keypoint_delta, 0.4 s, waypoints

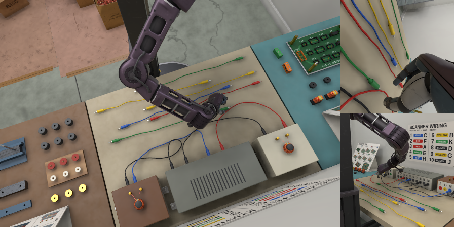R 168 901 368, 64 77 -1, -2 2 100, 15, tips 13 18 105, 13 56 106, 6 36 62, -8 34 55, -18 33 50. Base. Camera 965, -5 93 36, 100 5 0

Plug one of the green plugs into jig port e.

R508517492496506548486505523t500511498i501489497m500500499r500500499l500500499 B500500500
